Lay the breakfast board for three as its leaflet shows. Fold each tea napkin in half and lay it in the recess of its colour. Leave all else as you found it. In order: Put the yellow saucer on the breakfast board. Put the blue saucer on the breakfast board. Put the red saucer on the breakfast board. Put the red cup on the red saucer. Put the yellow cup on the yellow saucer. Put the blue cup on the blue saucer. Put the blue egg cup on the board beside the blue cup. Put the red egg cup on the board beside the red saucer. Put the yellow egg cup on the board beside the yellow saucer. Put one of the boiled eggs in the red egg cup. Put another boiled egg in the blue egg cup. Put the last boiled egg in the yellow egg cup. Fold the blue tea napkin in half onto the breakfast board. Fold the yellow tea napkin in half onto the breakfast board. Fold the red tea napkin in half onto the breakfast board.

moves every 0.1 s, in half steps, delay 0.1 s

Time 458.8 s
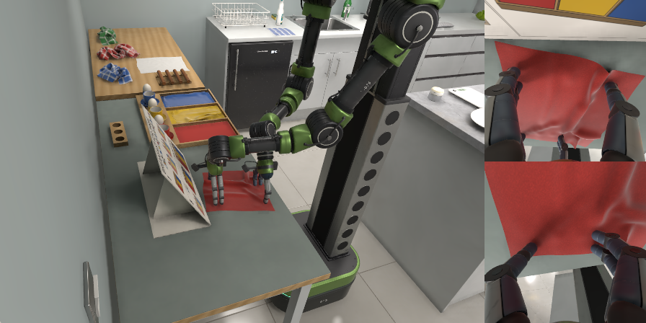C537 R534718493500600501475499597083t500447645i512548646m488548646e571649584 L489717492502600497473503596126t500572647i512425647m488426646e576641486

Rt500496500i500506500m500507500 Lt500502499
R502510499 L496506506t500503499
Rt500496500i500507500m500507500 L494506507t500504498
R503510501t500497500m500507500 Lt500505498
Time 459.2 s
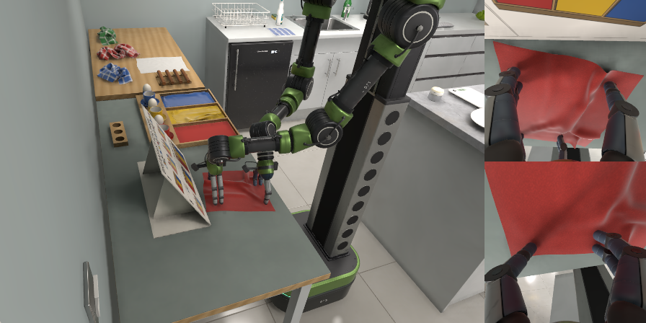C537 R534718492500600501475499597086t500447645i512550646m488550646e571649584 L488718492502600497473503596126t500572647i512425647m488426646e575640486

R501510502t500495500i500507500m500508500 L496506506t500505498
R503510501 L496504506t500505498
hold
R501510502t500495500m500504500
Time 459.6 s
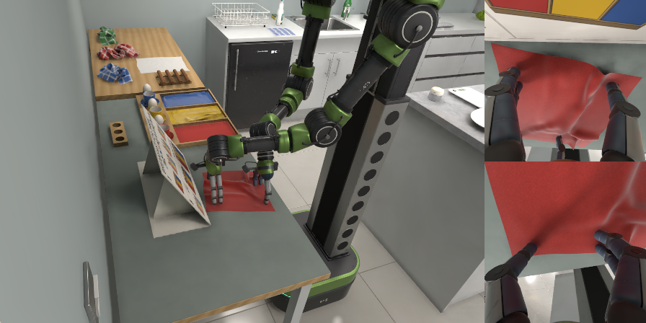C537 R534718492500600501475499597090t500447646i512552646m488556647e570649584 L487718493502600497473504596126t500575646i512425647m488426646e574640486

R501510502t500501500i500499500m500498500
Rt500506500i500495500m500493500
Rt500510500i500492501m500489501
Rt500510500i500491501
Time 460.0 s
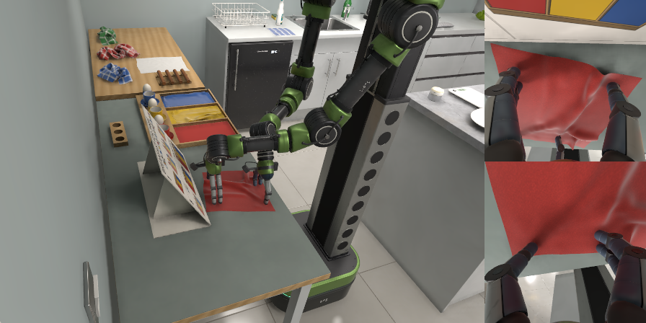C537 R534718492500600501475499597087t500449645i512552646m488554646e570649583 L487718493502600497473504596126t500575645i512425647m488426646e574640486

Rt500507501i500493501m500494501
R502508504t500504500 L502500504
R502504504t500503500i500495500m500496500 L502496504t500501500i500501500m500502501
R502498504t500502500i500496500m500497500 L502488504500500500500t500500499
R502492504t500502500 L502480504t500496500i500504499m500505500
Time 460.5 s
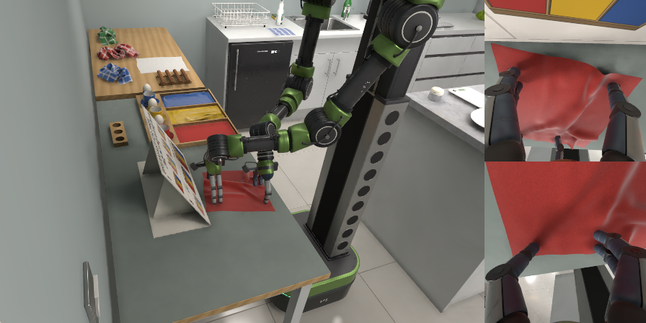C537 R534718492501600501475499597083t500451645i512549646m488552647e570649584 L487718493502600496473504596126t500576645i512426647m488426647e575640486

R502484504t500501500i500499500 L502474506501504502500t500494500i500505499m500505500
R500478504500502500500t500501500i500499500m500496500 L503474507501508502500t500491500i500508499m500507499
R497478508500504500500t500504500i500497500m500498500 L505478511503510501500t500488500i500511500m500511500
R492480512500506500500t500509500i500493500m500494500 L505482511502510499500t500488500i500512500m500511500
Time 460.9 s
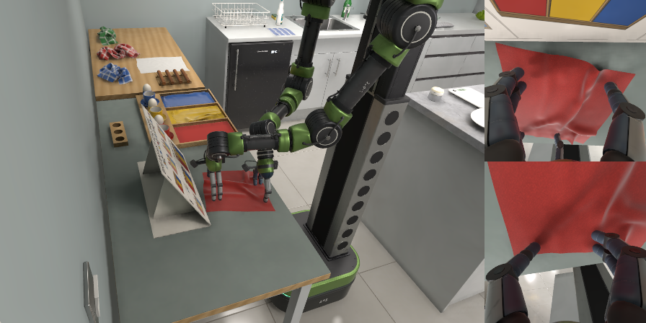C537 R534716493501600501476499597078t500452645i512547647m488549647e571649584 L487714494501600497475503597116t500568645i512434647m488434647e576641486

R492482517500506500500t500504500i500495500 L502486510502510499500t500488500i500512500m500512500
R491482519500506500500t500505500i500495500m500492500 L502486510502510499500t500488500i500512500m500511500
R491482519500506500500t500503500i500495500m500495500 L504486509503510501500t500488500i500512500m500512500
R492482517501506502500t500505500i500495500m500495500 L506486508503510501500t500488500i500512500m500512500
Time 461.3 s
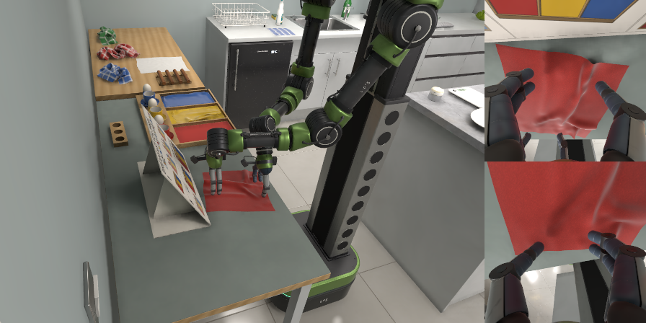C537 R533713495501600501478499598067t500458645i512542647m488544647e572649586 L488712495501600498480502598090t500554645i512447647m488447647e576641487

R492484512501506502500i500496500m500495500 L506490508t500488500i500512500m500512500
R495490509i500498500m500498500 L504492505500506500500t500499500i500501500m500501500
Rt500507499i500495499m500495499 Lt500492500i500506500m500506500
R499498503t500501500i500499500m500498500 Lt500497500i500503500m500503500
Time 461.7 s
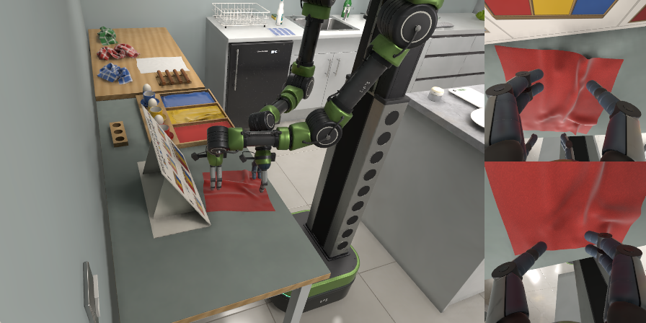C537 R531710497500600501482499598057t500463645i512537647m488538647e572649588 L488710497501600499485501599067t500543646i512459647m488458647e576641487

Rt500499500m500498500 Lt500495500i500505500m500505500
L501500502t500494499i500505499m500505499
Lt500485497i500511498m500511498
Lt500501500i500501500m500501500
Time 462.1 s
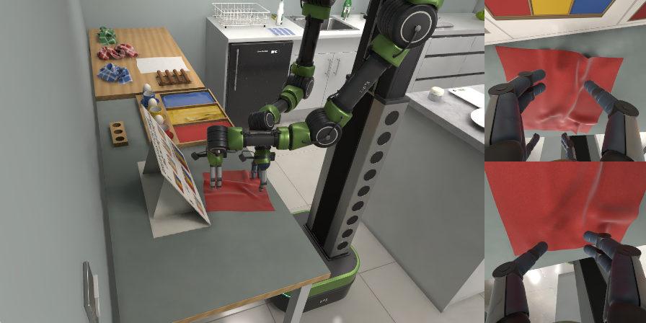C537 R531710497500600501482499598055t500464645i512536646m488536646e572649588 L488710497501600499485501599054t500535645i512464646m488464646e576641487

R501500502 L502500499i500497501m500497501
R502504504 L502502499m500495501
R500510504500502500500t500499500i500501500m500501500 L501508497t500505500i500495500m500496500
R499516507 L498514496500502500500t500503500i500497500m500497500
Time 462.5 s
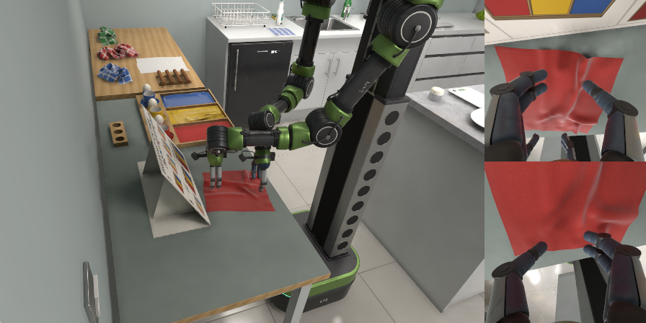C537 R531711497500600501482499598055t500463645i512536647m488536646e572649588 L488710497501600499485501599056t500537645i512464647m488464647e576641487

R497520508 L498518494t500503500i500497500m500497500
R498522510500502500500 L498520494i500498500
R499522507 L498520496501502502500
R502520504500502500500 L500520500
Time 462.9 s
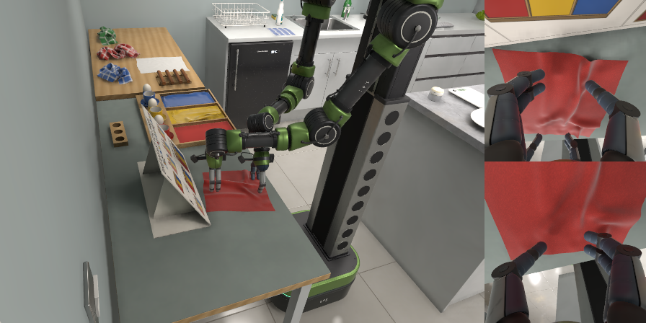C537 R530714498500600502483499599056t500463645i512536646m488537646e573649588 L488713496501600499486501599062t500540645i512461647m488461647e574640486

R503516501 L502518499
R502514499 L503516501
R500512500 L503514501
R501512502 L503512501
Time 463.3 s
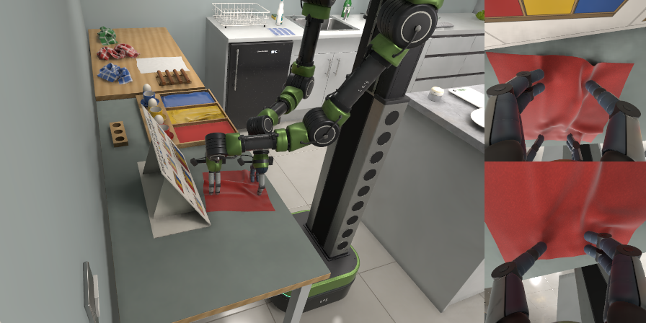C537 R530717499500600502484499599057t500463645i512536646m488537646e572649588 L488716495501600499487501599063t500540645i512461647m488461647e573640486

R501510502 L502510499
R503508501 L502508499
R503510501 L503508501
L503508501
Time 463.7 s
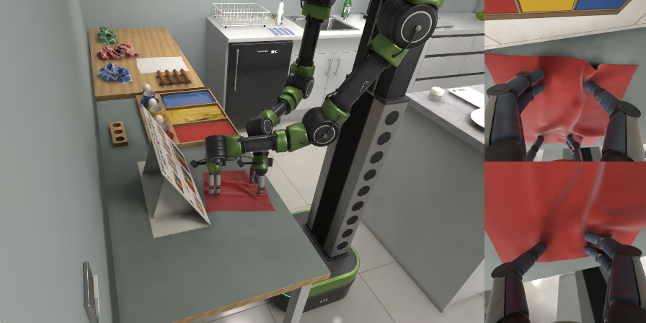C537 R530718499500600501484499599057t500463645i512537646m488537646e572649588 L488718496500600499487501599063t500540645i512461647m488461647e573639486

R503512501t500499501 Lm500499500
L502508499499500498500
Rt500498501 Lt500502500
Rm500499501 Lt500502501
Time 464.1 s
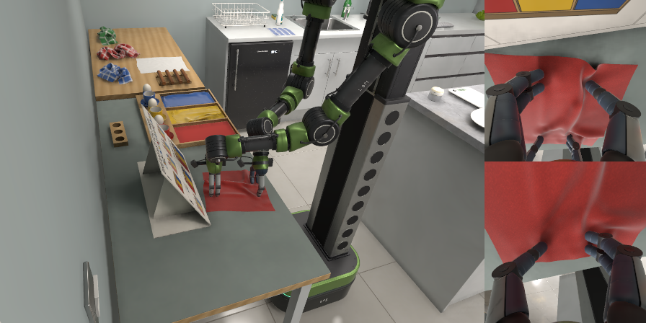C537 R530718498500600501484499599057t500464645i512537646m488538646e572649587 L488718496500600499487501599063t500540645i512460646m488460646e573639486

Rt500497501m500498501
hold
Rt500496501
Ri500499501
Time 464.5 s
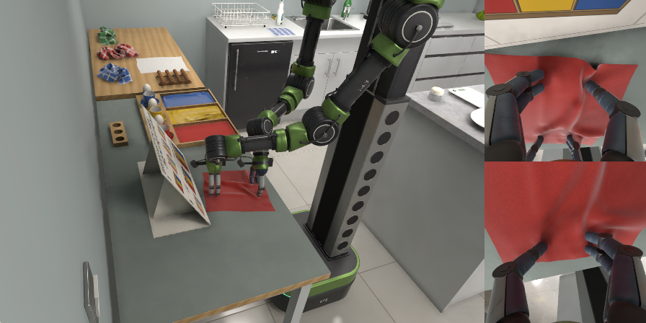C537 R530718498500600501484499599057t500464645i512537646m488538647e572649587 L488718496501600500487500599063t500540645i512460646m488460646e572639486

R502510504504500500500t500499500m500499500 L503510501497500499500t500500501
R503510503t500504500i500497500m500497500 Lt500496500i500503500m500503500
Rt500508499i500494499m500494499 L503508501t500491499i500507500m500507500
Rt500514497i500490498m500490498 Lt500485497i500512499m500512499
Rt500520495i500485497m500485497 Lt500477495i500518497m500517497
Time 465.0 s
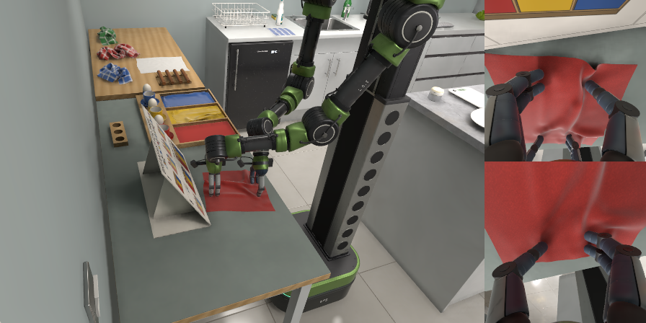C537 R530718498500600502484499599052t500465645i512534646m488534646e572649587 L488718496501600499487501599059t500538645i512461646m488462647e572639486

R502508506t500520496i500487498m500487498 Lt500476494i500521496m500519496
Rt500512498m500489499 Lt500485496i500520497m500514497
Rt500503501i500491500m500494500 L503506503500500500500t500496500i500514499m500507500
Rt500499502 Lt500501502i500507500m500502501
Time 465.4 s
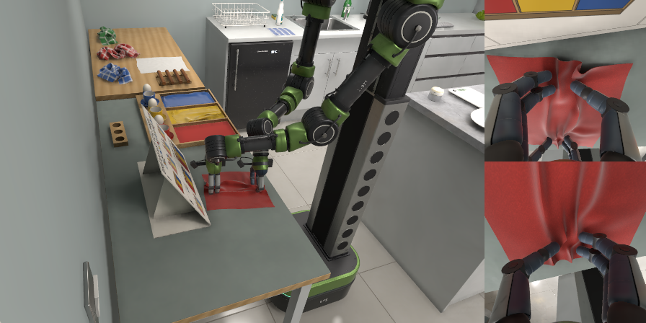C537 R530718499500600503484497599023t500484641i512528645m488522644e572649587 L488719495501600498487502599020t500514640i512475644m488480643e572639486

Rt500496502i500494500m500501501 Lt500506503i500502501m500497502
Rt500491503i500498501m500505502 L503504503t500511504i500497502m500492502
Rt500488503i500500501m500507502 Lt500515504i500493503m500489503
Rt500488503m500507502 Lt500515503i500492502m500489502
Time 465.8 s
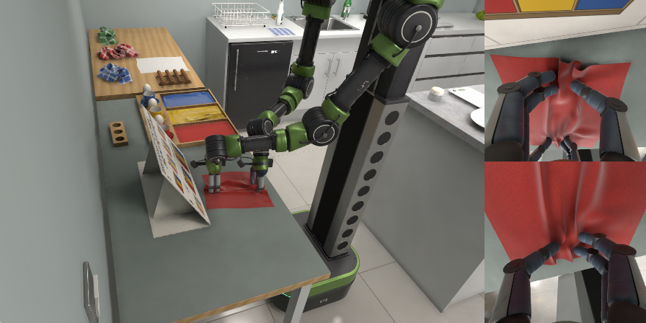C537 R530718499500600503484497599025t500482643i512528646m488521645e572649587 L488719495501600498487502599021t500517642i512477645m488480644e572639486

Rt500488502m500507501 Lt500516503i500492502m500490502
Rt500487502i500499501m500507501 Lt500515503i500492502m500491502
Rt500487502m500507501 Lt500515503i500492501m500492501
Rt500488502m500506501 Lt500514503i500493501m500492501
